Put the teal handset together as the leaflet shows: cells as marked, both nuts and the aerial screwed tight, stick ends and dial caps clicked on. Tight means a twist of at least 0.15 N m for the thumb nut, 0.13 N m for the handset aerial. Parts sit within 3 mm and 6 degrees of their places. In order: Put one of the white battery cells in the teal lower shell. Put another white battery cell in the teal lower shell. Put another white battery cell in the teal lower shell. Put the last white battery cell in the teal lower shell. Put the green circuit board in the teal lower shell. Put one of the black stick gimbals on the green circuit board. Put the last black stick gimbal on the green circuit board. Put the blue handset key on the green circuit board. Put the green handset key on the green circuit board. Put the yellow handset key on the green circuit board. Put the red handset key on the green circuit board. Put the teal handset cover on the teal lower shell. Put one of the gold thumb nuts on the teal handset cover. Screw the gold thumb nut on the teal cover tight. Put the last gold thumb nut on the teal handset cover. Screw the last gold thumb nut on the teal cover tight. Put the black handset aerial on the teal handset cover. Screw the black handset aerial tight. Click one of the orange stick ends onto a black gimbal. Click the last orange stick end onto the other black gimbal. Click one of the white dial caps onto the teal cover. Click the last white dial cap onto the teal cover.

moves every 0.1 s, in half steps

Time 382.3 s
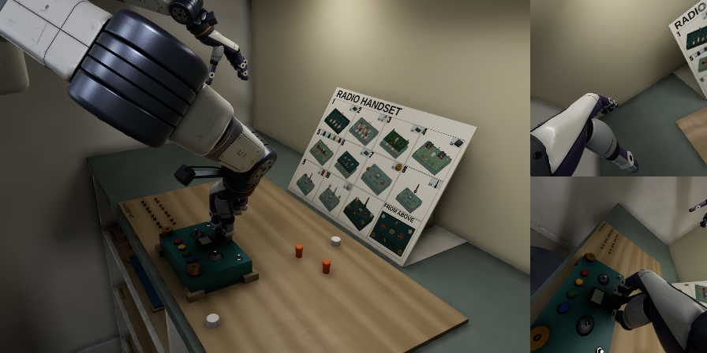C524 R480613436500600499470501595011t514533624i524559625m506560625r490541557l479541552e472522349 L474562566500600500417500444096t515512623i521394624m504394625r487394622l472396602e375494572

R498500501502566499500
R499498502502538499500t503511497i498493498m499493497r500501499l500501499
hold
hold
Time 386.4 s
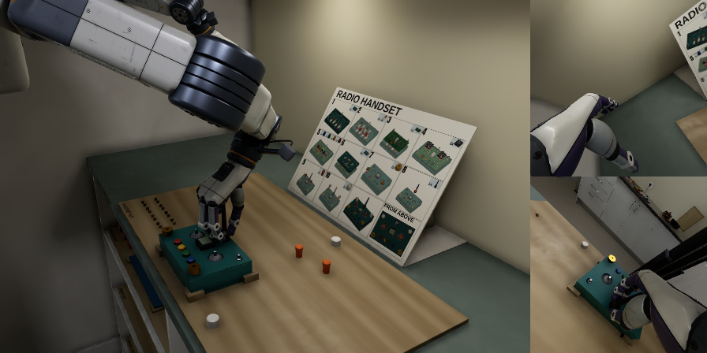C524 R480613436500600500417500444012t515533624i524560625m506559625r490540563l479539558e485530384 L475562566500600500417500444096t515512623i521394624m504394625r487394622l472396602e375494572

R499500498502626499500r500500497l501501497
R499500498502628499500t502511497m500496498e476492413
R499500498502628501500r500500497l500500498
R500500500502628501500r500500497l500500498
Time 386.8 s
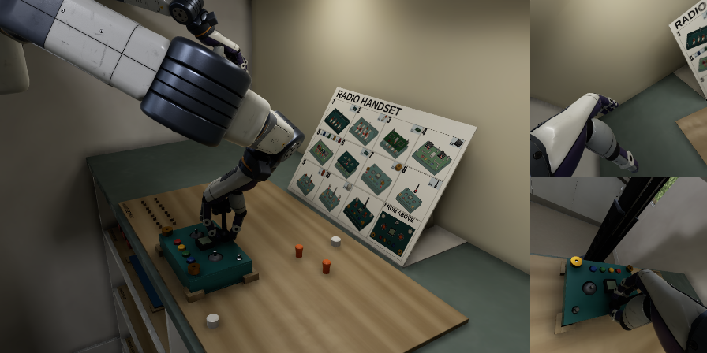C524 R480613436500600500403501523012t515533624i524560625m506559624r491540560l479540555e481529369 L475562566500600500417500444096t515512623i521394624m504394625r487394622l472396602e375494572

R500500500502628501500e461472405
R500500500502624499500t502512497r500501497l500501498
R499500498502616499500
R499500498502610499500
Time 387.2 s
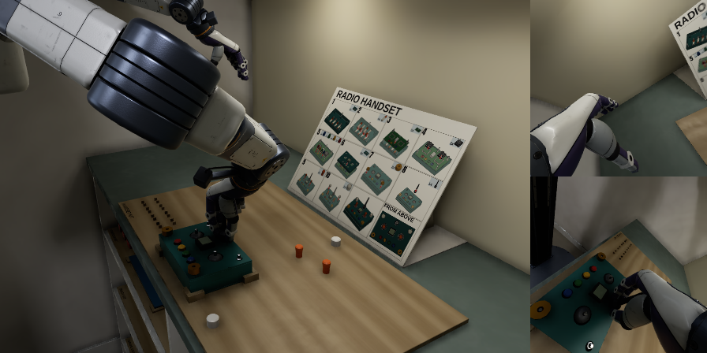C524 R480613436500600499440501580012t514533624i524560625m506560625r491541557l479540552e474524353 L474562566500600500417500444096t515512623i521394624m504394625r487394622l472396602e375494572

R500500500502592499500r499501499l500501499
R500500500502576499500
R499500502502550499500
R499500502502526499500t503510497r500501499l500501499
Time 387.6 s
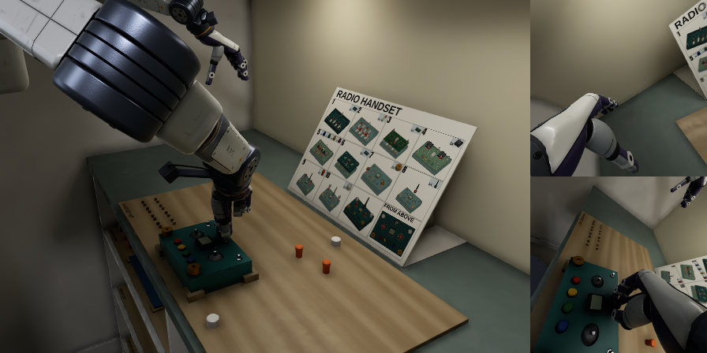C524 R480613436500600500490500599012t514533624i524560625m506560625r490542557l478541552e470520346 L474562566500600500417500444096t515512623i521394624m504394625r487394622l472396602e375494572

Rt503508498i499496499m500496499
hold
Rt502508498m500497499
R500500500500498500500t501505498i499497499m500498499
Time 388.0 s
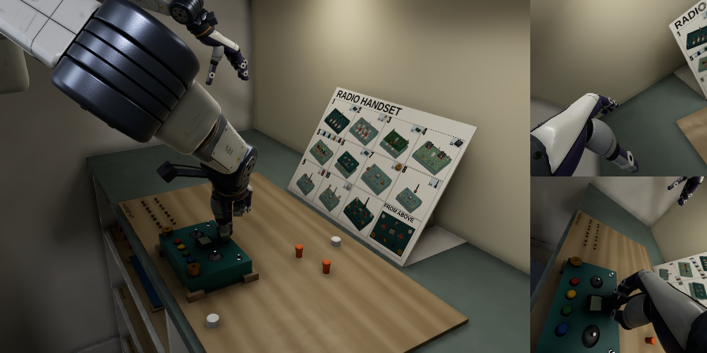C524 R480613436501600500491500600013t515533624i524560625m507559625r490543556l478542551e470519346 L474562566500600500417500444096t515512623i521394624m504394625r487394622l472396602e375494572

R500500500501494502500t500501500i500499500m500499500
R501500502501490502500t500499500i500502500m500502500
R501500502500482500500t500497500i500504500m500504500
R500502500500472500500t500497500i500504500m500504500
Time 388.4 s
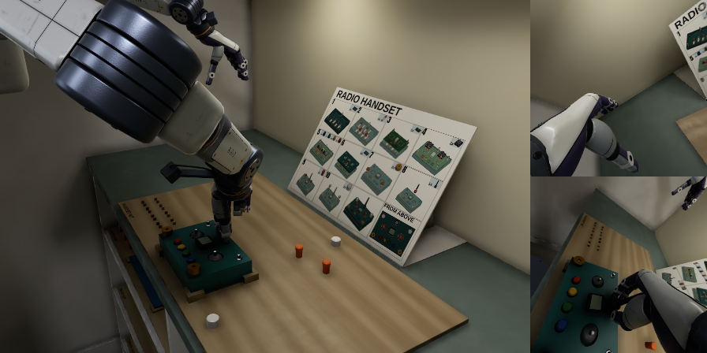C524 R480613436500600500485500599017t515530625i524562625m507561625r490543556l478542551e470520347 L474562566500600500417500444096t515512623i521394624m504394625r487394622l472396602e375494572

R500502500500450500500
R500500500500426500500r500499502l500498502e522516533
R501498502500404500500m500501500r500499504l500499503
R501498502500394500500r500497505l500499504
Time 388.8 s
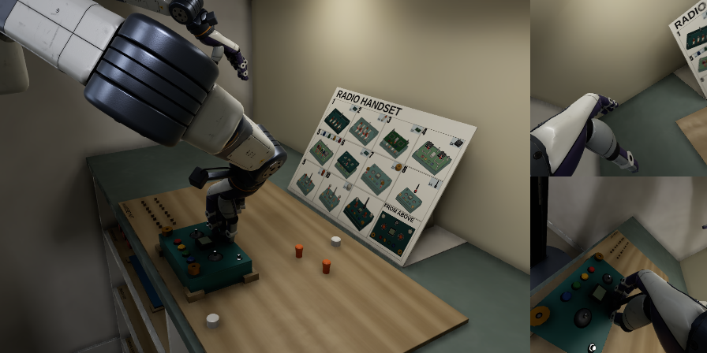C524 R480613436500600500445500583021t515528625i524565625m507564625r490542558l478541552e474523352 L474562566500600500417500444096t515512623i521394624m504394625r487394622l472396602e375494572

R501500502500388500500r500499506l501498504
R501500502500388500500l501498504
R500500500500386500500r500501503l501499504e537520587
R499502498498386499500r500500502l500500502
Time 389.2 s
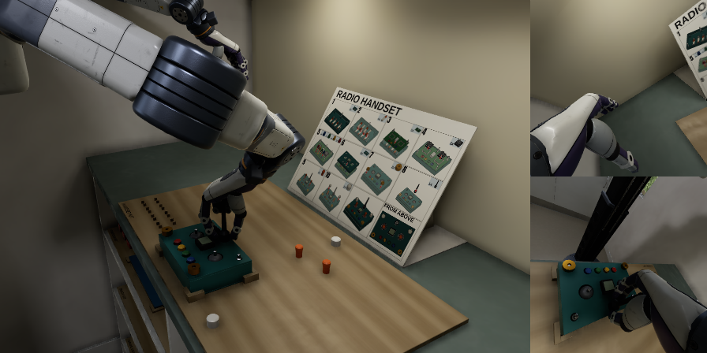C524 R480613437499600502401499516021t515528625i524564625m507565625r490541564l479539558e480529366 L474562566500600500417500444096t515512623i521394624m504394625r487394622l472396602e375494572

R501502498498386499500i500501500r500500502l500500502
R500502500498386499500
R499500498498386499500e521502573
R499502498499386498500m500502501
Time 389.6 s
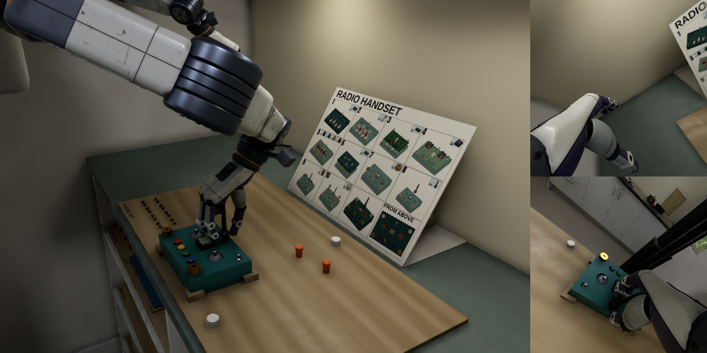C524 R480612437500600501417500445020t515528625i524565625m506562624r490541566l478539560e484530381 L474562566500600500417500444096t515512623i521394624m504394625r487394622l472396602e375494572

R499502498499388498500
R499502498499394498500m500504502
R499502498498412499500m500506502
R499504498499436498500e507490523
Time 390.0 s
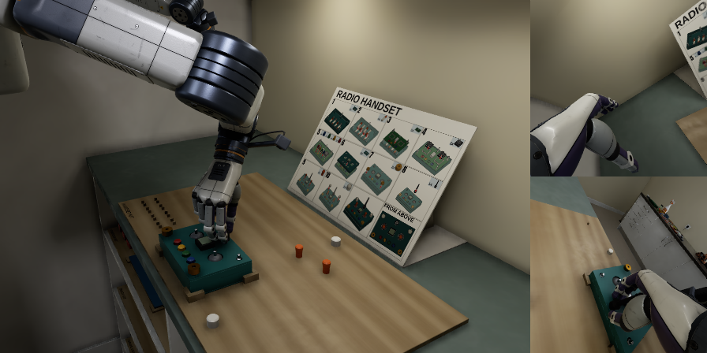C524 R480612437499600500467500406021t515528625i524565625m506563625r490541566l478539560e486529389 L474562566500600500417500444096t515512623i521394624m504394625r487394622l472396602e375494572

R498504501499466498500m500506502
Rm500506502
hold
R499502498m500506502
Rt500504499i500498500m500502501
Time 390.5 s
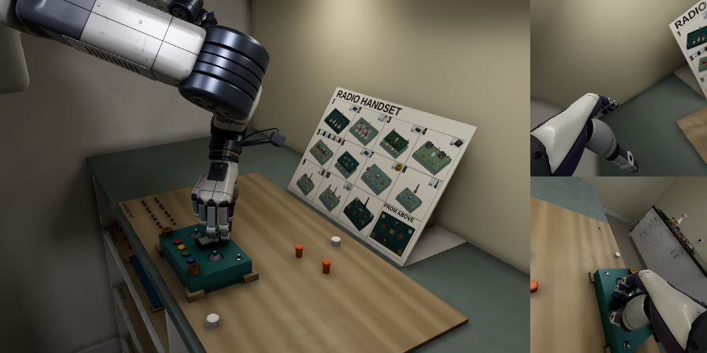C524 R480612437500600500476500403022t515528625i524565625m506564625r490541566l478539560e487528391 L474562566500600500417500444096t515512623i521394624m504394625r487394622l472396602e375494572

R499502496500504500500t500506500i500495500m500497501
R499502496500508500500m500496500
R499502498500518500500t500504500i500495500m500495500
R499502498502532499500t500499500i500495500m500497500
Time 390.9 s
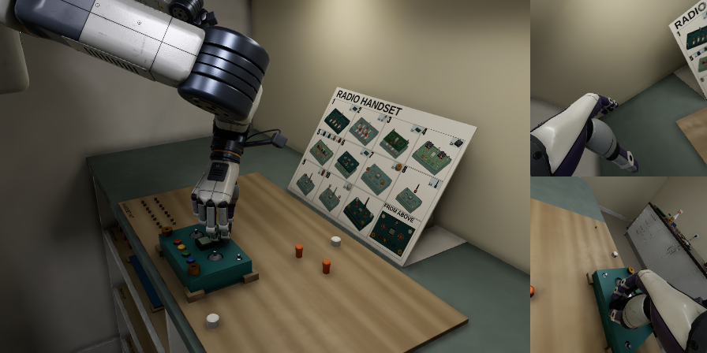C524 R480612436500600500469500405014t514531625i524560625m506561626r490541566l478539560e487528391 L474562566500600500417500444096t515512623i521394624m504394625r487394622l472396602e375494572

R499502498502556499500i500495500m500500499
R500502500502584499500t501506498i499499499m500499499
R499502502500606500500t502512497i499499499m500498499r500500499l500500499
R499502502501620502500t502515496i499498499m500495499r500500497l501500497
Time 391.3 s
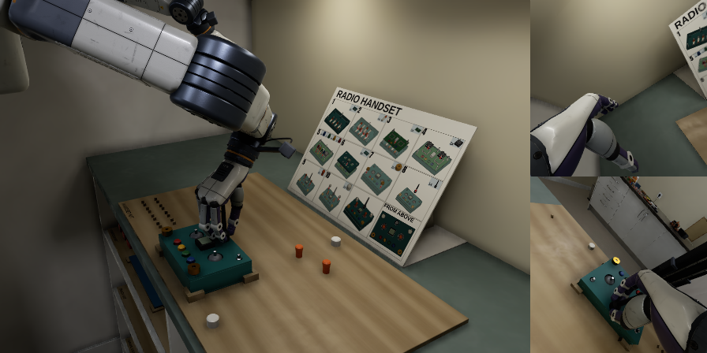C524 R480612436500600500424500434012t514532624i524559625m507560625r490541565l478539559e485530386 L475562566500600500417500444096t515512623i521394624m504394625r487394622l472396602e375494572

R498502501501626502500t502514496i499495498e482500430
R500502500502628499500r500500497l501501497
R500502500502628499500r500500497l501501497
R500502500502628499500m499494498e467484405
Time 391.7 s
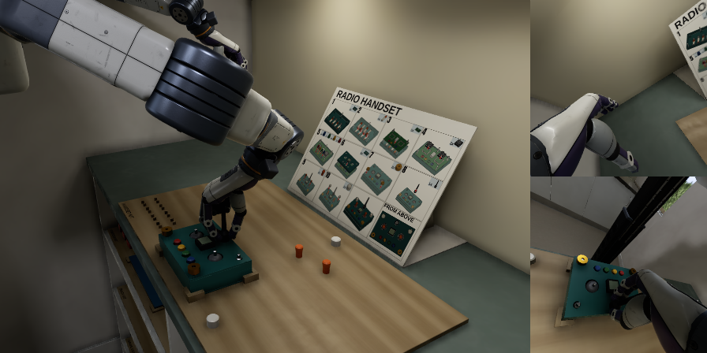C524 R480613436500600500400500501011t515533624i524558625m507560625r490541562l479540555e482530372 L474562566500600500417500444096t515512623i521394624m504394625r487394622l472396602e375494572

R500500500500628500500r500500497l500500498
R500500500500626500500
R502500499502622499500r500501497l500500498
R502500499502616499500e465462429
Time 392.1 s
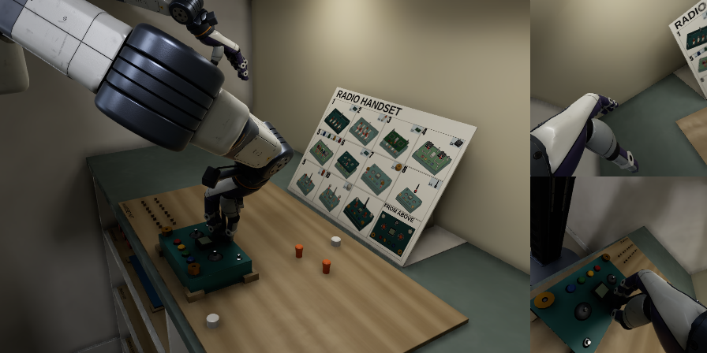C524 R480613436500600499439501579011t515533624i524559625m506560625r490541558l479540553e475525355 L474562566500600500417500444096t515512623i521394624m504394625r487394622l472396602e375494572

R502500499502604499500
R502500499502588499500t501512497r499501498l500501499
R502500501502566499500
R502500501502536499500
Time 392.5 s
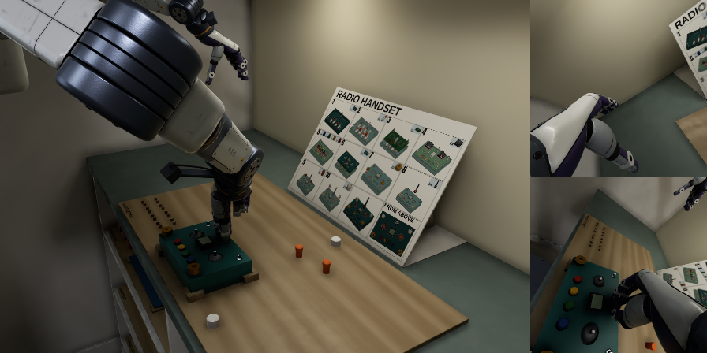C524 R480613436500600499487501599011t515533625i524559625m506560626r490542556l478541551e471519347 L474562566500600500417500444096t515512623i521394624m504394625r487394622l472396602e375494572

Rt501510497i499495499m500495498r500501499l500501499
hold
hold
R502500501500496500500t500506498i499497499m500497498
R502502501500492500500t500501500i500500499m500499500
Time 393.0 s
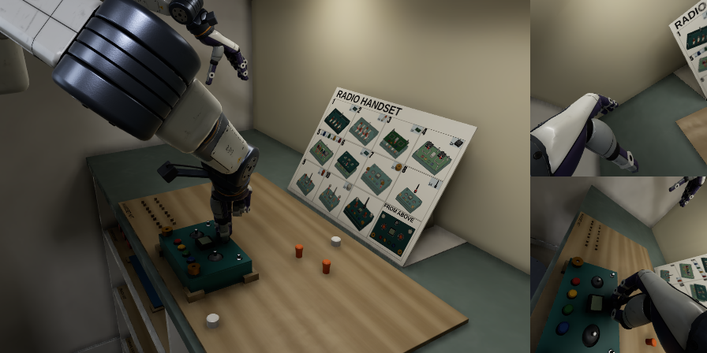C524 R480613436500600500489500599011t515533625i524559625m506560625r490543556l478542551e470519346 L474562566500600500417500444096t515512623i521394624m504394625r487394622l472396602e375494572

R502502501502484499500t500498500i500502500m500502500
R504502501500474500500t500497500i500504500m500504500
R502502499500452500500t500496500i500505500m500505500
R501500502500430500500
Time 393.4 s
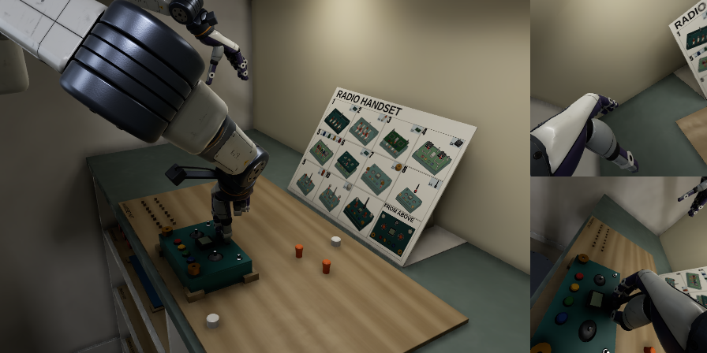C524 R480613436500600500472500596019t515530625i524563625m506563625r490543556l478542551e471520348 L474562566500600500417500444096t515512623i521394624m504394625r487394622l472396602e375494572

R499500502500410500500t500498500e526526547
R501500502500396500500r500500503l500498504
R501500502500386500500r500499504l500499503
R501500502500386500500r500498507l501498506e537528581
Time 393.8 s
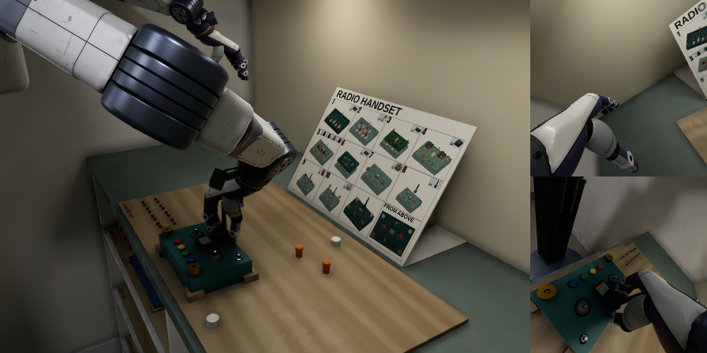C524 R480613436500600501426500567022t515528625i524565625m506565626r490542557l478540553e476526358 L474562566500600500417500444096t515512623i521394624m504394625r487394622l472396602e375494572

R498500501498386501500r500499504l501499504
R500500500498386499500r500500504l500500503
R499500498498386499500t500501500r500500502l500500502e528512586
R499502498498386499500i500501501r500500502
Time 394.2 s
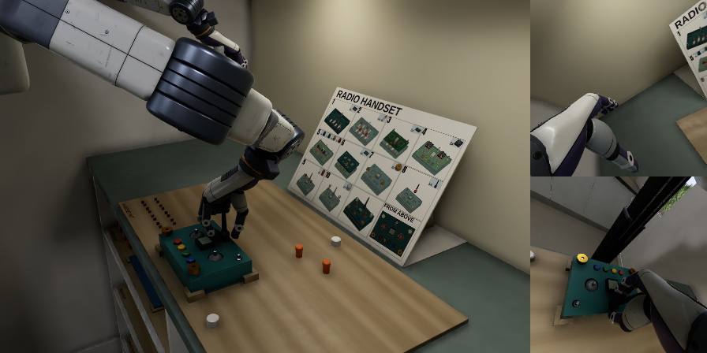C524 R480613437500600501400500490022t515528625i524564625m506565626r490541563l478540558e482530374 L475562566500600500417500444096t515512623i521394624m504394625r487394622l472396602e375494572

R499502498498386499500r500500502
R499502498498386499500r500499501l501500501e518498565
R499502498499386498500m501503501r500499501
R499502498499388498500
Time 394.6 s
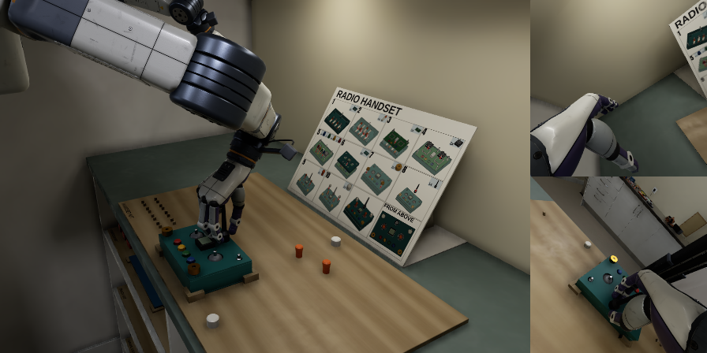C524 R480612437499600501433500426020t515529625i524565626m506562624r490540565l479539559e486529386 L474563566500600500417500444096t515512623i521394624m504394625r487394622l472396602e375495572

R499504498499408498500m501505502
R499504498499430498500m501505502
R501502498499460498500m500506502
hold
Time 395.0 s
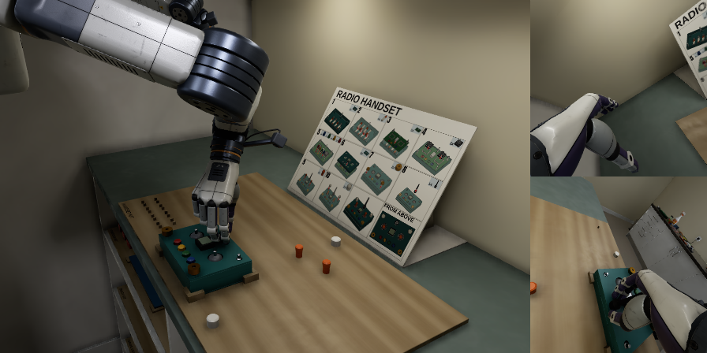C524 R480612437499600500476500403021t515529625i524565626m507564625r490540565l479539559e487529391 L474562566500600500417500444096t515512623i521394624m504394625r487394622l472396602e375494572

R499502498m500505501
hold
hold
Rt500506500i500493500m500497501r500500501
R498502499499506498500m500496501
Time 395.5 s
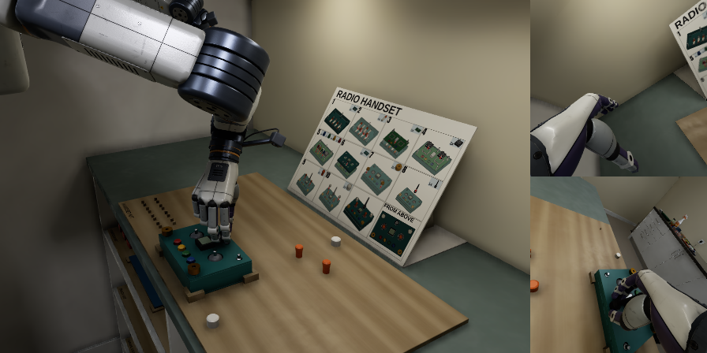C524 R480612436500600500478500403017t515531625i524562626m507564626r490540566l479539559e487529391 L474562566500600500417500444096t515512623i521394624m504394625r487394622l472396602e375494572

R498502499499516498500t500506500i500492499m500495500
R498502499500528500500t500501499i499497499m500494499
R498502499500550500500t500507498i499495499m499497499
R498502501502576499500t502517494i498492497m499494497r500500498l500500499e495502476
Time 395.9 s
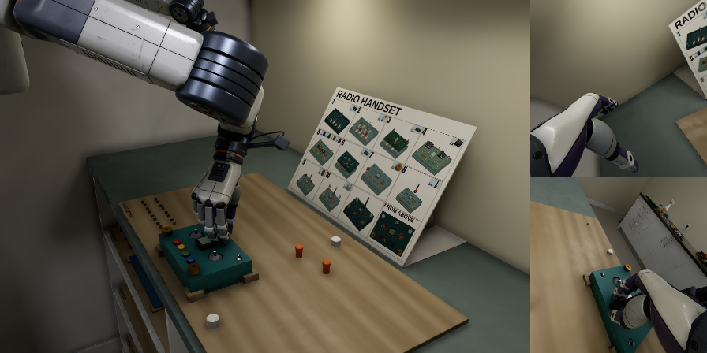C524 R480613436500600499456500410013t514531625i524558626m507560626r490540566l479539559e486529390 L475562566500600500417500444096t515512623i521394624m504394625r487394622l472396602e375494572

R498502501502598499500t503527490i498488495m499491495r500500497l500500497
R498502501502608499500t504529489i497487495m499489495
R498502501502612499500r500500497l501500497
R499502502502612499500r500500497
